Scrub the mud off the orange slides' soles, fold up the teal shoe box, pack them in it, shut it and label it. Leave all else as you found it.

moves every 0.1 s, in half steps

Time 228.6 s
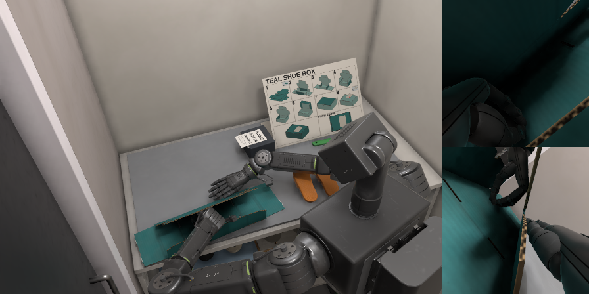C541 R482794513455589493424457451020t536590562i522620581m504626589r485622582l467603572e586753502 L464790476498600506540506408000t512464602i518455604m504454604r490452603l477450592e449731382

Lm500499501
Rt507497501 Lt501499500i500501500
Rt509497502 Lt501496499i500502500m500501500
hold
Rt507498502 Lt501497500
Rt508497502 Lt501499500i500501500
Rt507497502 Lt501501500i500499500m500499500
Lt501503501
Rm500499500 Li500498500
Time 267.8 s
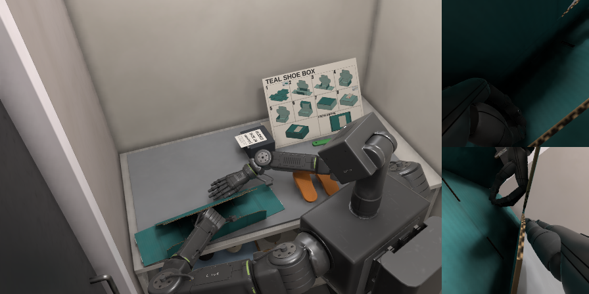C541 R482794513455589493424457451020t537590562i522620581m504625591r485622582l467603572e586753502 L464790476497600506540506408000t512463602i518455604m504454604r490452603l477450592e449731382

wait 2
Rt508497501m500503496
hold
Rt509497501m500499500
Rt511496501m500503497
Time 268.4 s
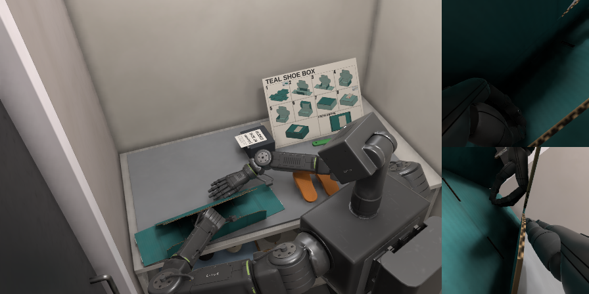C541 R482794513455589493424457451020t537590562i522620581m504625590r485622582l467603572e586753502 L464790476497600506540506408000t512463602i518455604m504454604r490452603l477450592e449731382

hold
hold
Rt511496501m500500499
Rm500500499
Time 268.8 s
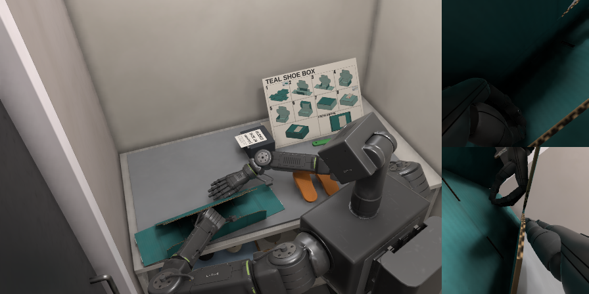C541 R482794513455589493424457451022t537590562i522620581m504628587r485622582l467603572e586753502 L464790476497600506540506408000t512463602i518455604m504454604r490452603l477450592e449731382

Rm500500499
Rm500503496
Rt510497501m500503496
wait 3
Rt509497502
hold
hold
Rt510496501
Rt509496501
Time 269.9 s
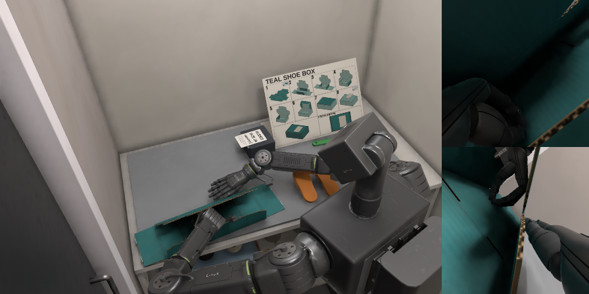C541 R482794513455589493424457451021t537590562i522620581m504626589r485622582l467603572e586753502 L464790476497600506540506408000t512463602i518455604m504454604r490452603l477450592e449731382

Rt511496501
hold
hold
Rm500499500
Rm500503496
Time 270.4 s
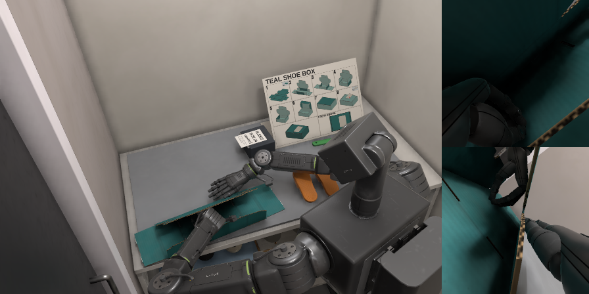C541 R482794513455589493424457451020t537590562i522620581m504625591r485622582l467603572e586753502 L464790476497600506540506408000t512463602i518455604m504454604r490452603l477450592e449731382

hold
Rt511496501
Rm500503496
hold
Rm500499500
Rm500503497
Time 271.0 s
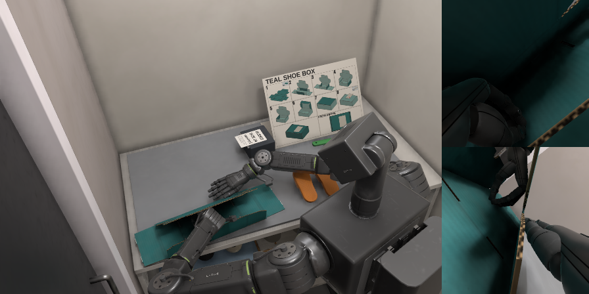C541 R482794513455589493424457451021t537589562i522620581m504626590r485622582l467603572e586753502 L464790476497600506540506408000t512463602i518455604m504454604r490452603l477450592e449731382

hold
hold
Rm500500499
Rm500500499
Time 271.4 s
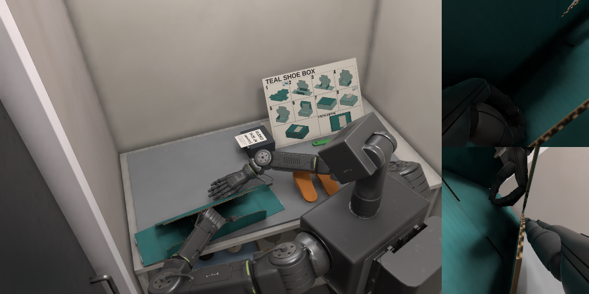C541 R482794513455589493424457451022t537589562i522620581m504628587r485622582l467603572e586753502 L464790476497600506540506408000t512463602i518455604m504454604r490452603l477450592e449731382

Rm500500499
Rm500503496
Rm500503496
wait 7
Rt510497501m500499500
Rm500503496
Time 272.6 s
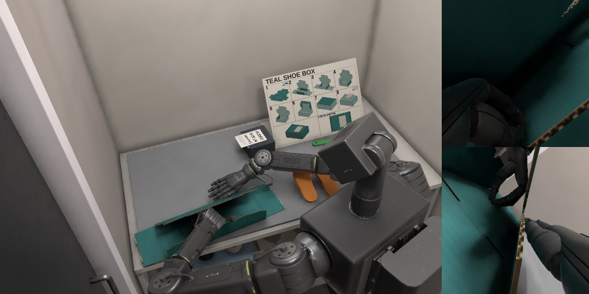C541 R482794513455589493424457451021t537590562i522620581m504625590r485622582l467603572e586753502 L464790476497600506540506408000t512463602i518455604m504454604r490452603l477450592e449731382

hold
hold
Rt511496501m500503496
hold
Rt512496501m500499500
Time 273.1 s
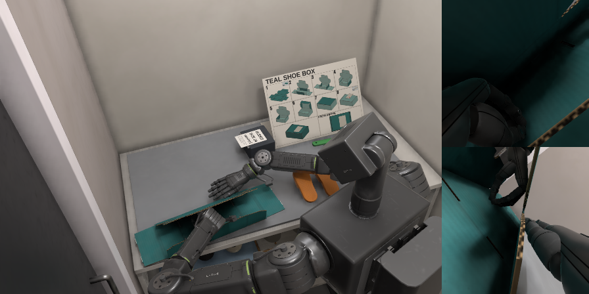C541 R482794513455589493424457451021t537590562i522620581m504626589r485622582l467603572e586753502 L464790476497600506540506408000t512463602i518455604m504454604r490452603l477450592e449731382

Rm500503497
Rt512495501
hold
Rt513495500m500500499
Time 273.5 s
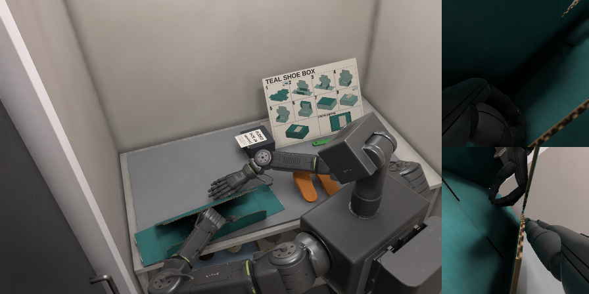C541 R482794513455589493424457452022t538589562i522620581m504628587r485622582l467603572e586753502 L464790476497600506540506408000t512463602i518455604m504454604r490452603l477450592e449731382

Rt514495501m500500499
Rt513496501m500500499
Rm500503496
Rt512496501m500503496
Rt511496501
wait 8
Rt511496501m500499500
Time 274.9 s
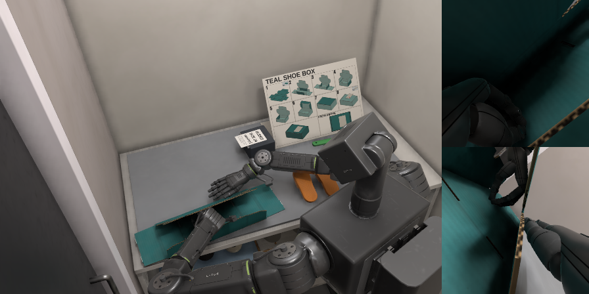C541 R482794513455589493424457452021t538589562i522620581m504626589r485622582l467603572e586753502 L464790476497600506540506408000t512463602i518455604m504454604r490452603l477450592e449731382

Rm500503496
hold
hold
Rt510496501m500503496
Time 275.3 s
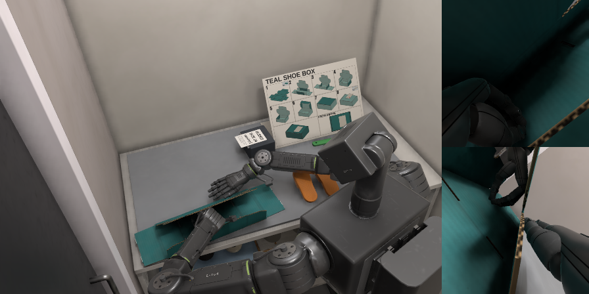C541 R482794513455589493424457451022t538589562i522620581m504626589r485622582l467603572e586753502 L464790476497600506540506408000t512463602i518455604m504454604r490452603l477450592e449731382

hold
Rm500499500
Rt510497502m500503497
hold
Rt509497502
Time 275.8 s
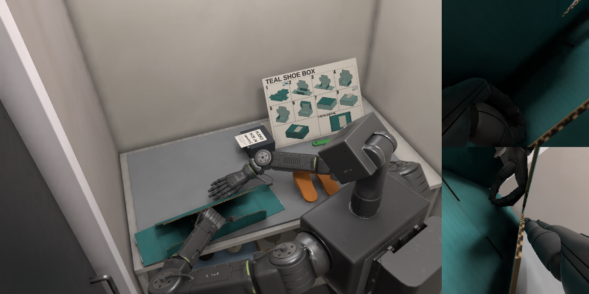C541 R482794513455589493424457451022t538590562i522620581m504628587r485622582l467603572e586753502 L464790476497600506540506408000t512463602i518455604m504454604r490452603l477450592e449731382

Rm500500499
Rm500500499
Rm500500499
Rt510496501m500503496
Rm500503496
hold
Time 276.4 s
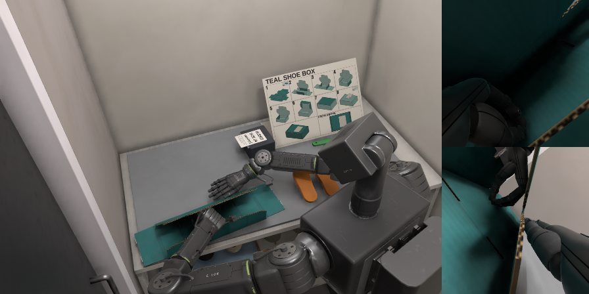C541 R482794513455589493424457451021t538589562i522620581m504626589r485622582l467603572e586753502 L464790476497600506540506408000t512463602i518455604m504454604r490452603l477450592e449731382

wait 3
Rt509497501
hold
hold
Rt508497501m500499500
Rm500503496
Rt508498501
Rt508498502
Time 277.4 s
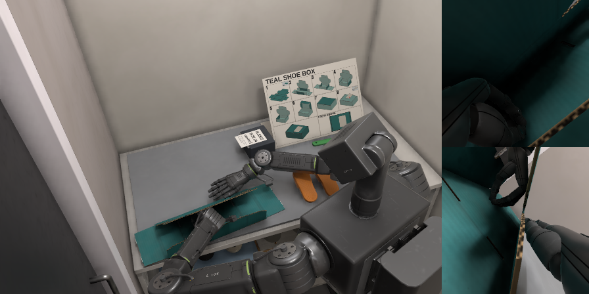C541 R482794513455589493424457451021t537590562i522620581m504626589r485622582l467603572e586753502 L464790476497600506540506408000t512463602i518455604m504454604r490452603l477450592e449731382

Rt507498502m500503496
Rt507497501
Rm500499500
Rt508497501m500503497
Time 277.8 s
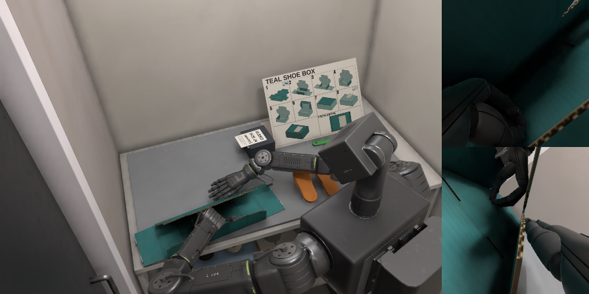C541 R482794513455589493424457451020t537590562i522620581m504625591r485622582l467603572e586753502 L464790476497600506540506408000t512463602i518455604m504454604r490452603l477450592e449731382

Rt509497501
hold
Rm500500499
Rm500500499
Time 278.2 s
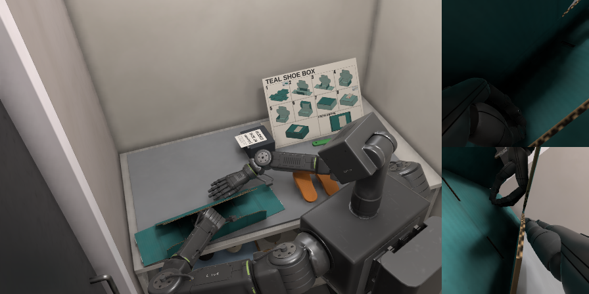C541 R482794513455589493424457451021t537590562i522620581m504627589r485622582l467603572e586753502 L464790476497600506540506408000t512463602i518455604m504454604r490452603l477450592e449731382

Rm500500499
Rm500503496
Rm500503496
hold
Rt508497502
hold
hold
Rt508497501
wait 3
Rt507498501m500499500
Rm500503496
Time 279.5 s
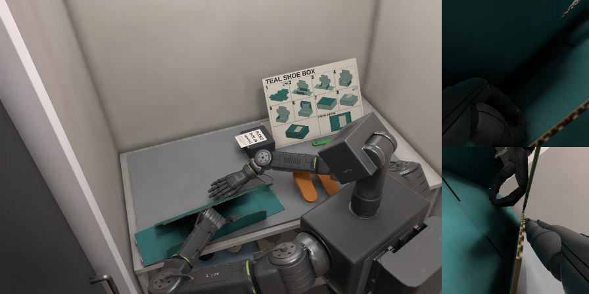C541 R482794513455589493424457451021t537589562i522620581m504625590r485622582l467603572e586753502 L464790476497600506540506408000t512463602i518455604m504454604r490452603l477450592e449731382

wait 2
Rm500503496
Rt506498502
Rm500499500
Rm500503497
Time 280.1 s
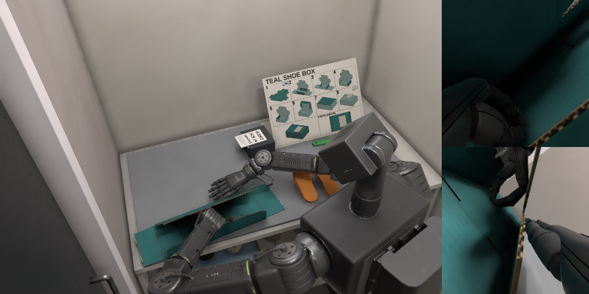C541 R482794513455589493424457451020t537590562i522620581m504625591r485622582l467603572e586753502 L464790476497600506540506408000t512463602i518455604m504454604r490452603l477450592e449731382

Rt507497501
hold
Rt508497501m500500499
Rm500500499
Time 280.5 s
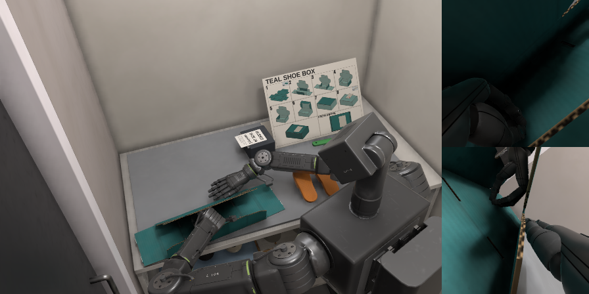C541 R482794513455589493424457451022t537589562i522620581m504627589r485622582l467603572e586753502 L464790476497600506540506408000t512463602i518455604m504454604r490452603l477450592e449731382

Rm500500499
Rm500503496
Rm500503496
Rt507498502
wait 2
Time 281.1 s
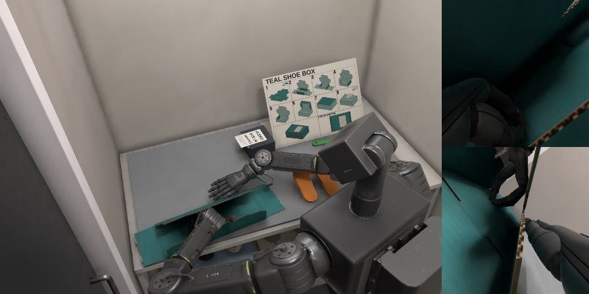C541 R482794513455589493424457451021t537590562i522620581m504626589r485622582l467603572e586753502 L464790476497600506540506408000t512463602i518455604m504454604r490452603l477450592e449731382

Rt506498501
R499500501t510496501
R497492506t511496500
R494484511501502501500
R494476517
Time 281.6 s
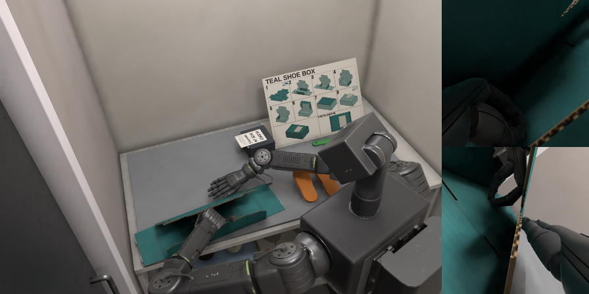C541 R482793514455589494424458451022t541588563i522620581m504626589r485622582l467603572e585752502 L464790476498600506540506408000t513463602i518455604m504454604r490452603l477450592e449731382

R494468520500506503500
R493462522500510506500t505498500
R495462524497514508500t503499500m500499500
R495464524494516511500t501500500m500503496e512494508
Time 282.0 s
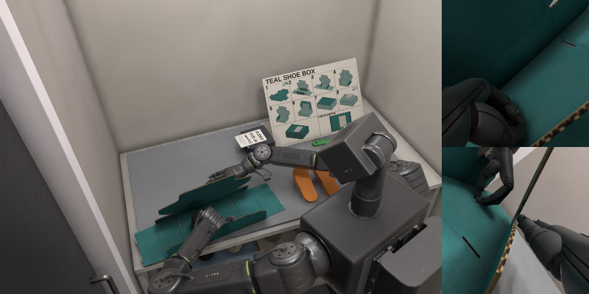C541 R481787518452588495422455455024t547586563i522620581m504625590r485622582l467603572e586751503 L464790476498600505540506408000t513463602i518455604m504454604r490452603l477450592e449731382

R493472525494516514500
R489480532494516517500t498501500
R486490538492514518500m500503496
R483494538492510518500t498501500
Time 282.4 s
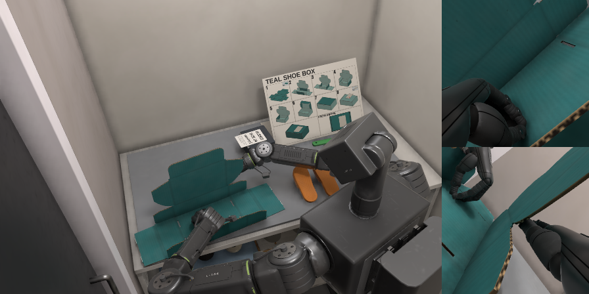C541 R479783523445583496423447464024t545587563i522620581m504626589r485622582l467603572e586751503 L464790476498600505540506408000t513463602i518455604m504454604r490452603l477450592e449731382

R486498538492506512500t501500500m500499500
R491504538493502504500m500503497
R500510538494500497500
R506516536493498493500
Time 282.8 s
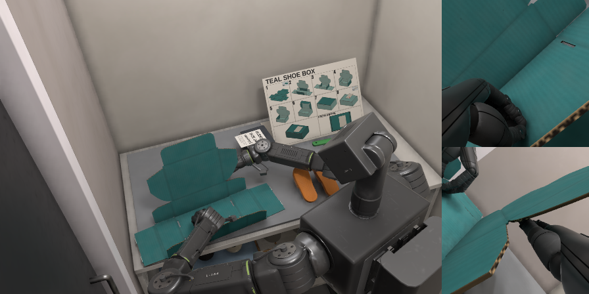C541 R477784529441580494425442468024t546587563i522620581m504627588r485622582l467603572e579750501 L464790476498600505540506408000t513463602i518455604m504454604r490452603l477450592e449731382

R510520532493496490500m500500499
R512518527493496490500m500500499
R512512519m500500499
R508506509499498496500m500503496
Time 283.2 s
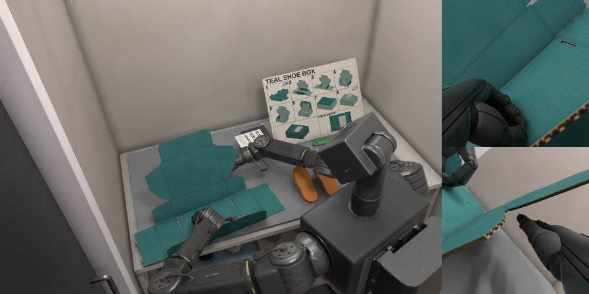C541 R478787534445583489423445469023t547587563i522620581m504626590r485622582l467603572e571744500 L464790476498600505540506408000t513463602i518455604m504454604r490452603l477450592e449731382

Rm500503496
hold
hold
hold
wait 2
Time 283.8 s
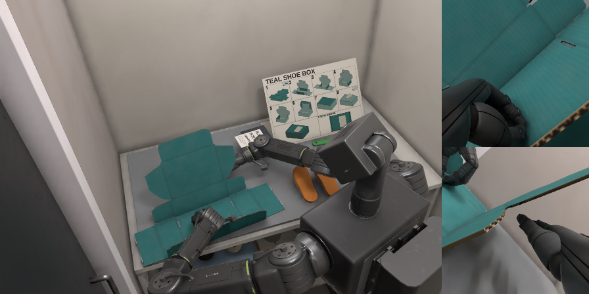C541 R479787535446583489422446468023t547587563i522620581m504626589r485622582l467603572e570743500 L464790476498600505540506408000t513463602i518455604m504454604r490452603l477450592e449731382

hold
R504498499
hold
hold
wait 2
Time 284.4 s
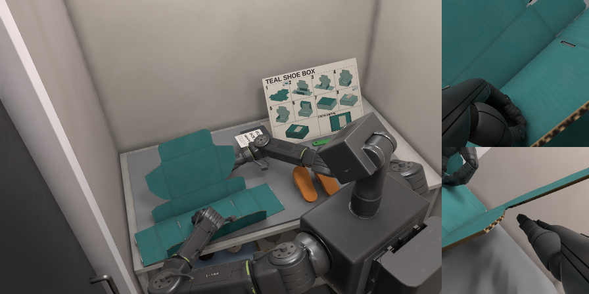C541 R479787535446583489422446468023t547587563i522620581m504626589r485622582l467603572e571743500 L464790476498600505540506408000t513463602i518455604m504454604r490452603l477450592e449731382

R531500501498506489500
R561502501494512479500
R591506498490516468500e633526546
R602508493487518463500
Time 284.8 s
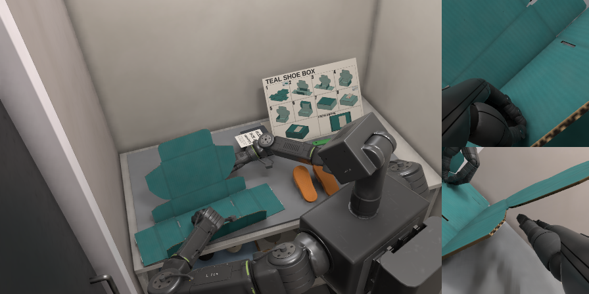C541 R486788535454588490416453474023t547587563i522620581m504626589r485622582l467603572e584747504 L463790476498600505540506408000t513464602i518455604m504454604r490452603l477450592e449731382

R597512487486516464500
R586518481484512465500
R574522477484508468500 Lt500501500
R566522477484506471500
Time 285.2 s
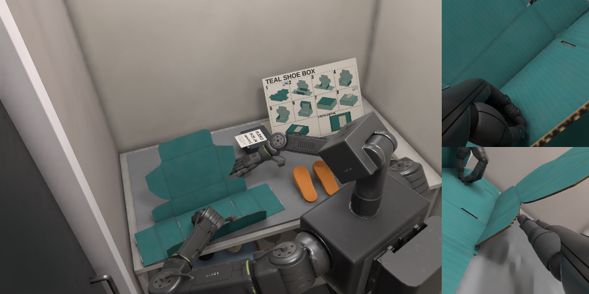C541 R502790533471595486406469484023t546588563i522620581m504626589r485622582l467603572e600746510 L464790476498600505540506408000t513464602i518455604m504454604r490452603l477450592e449731382

R556518473487506477500 Li500501500
R548512469491506484500 Lt501498500i500501500
R538504462493506490500t501500499 Lt501496499i500502499m500501500
R532496455497504494500t502500499
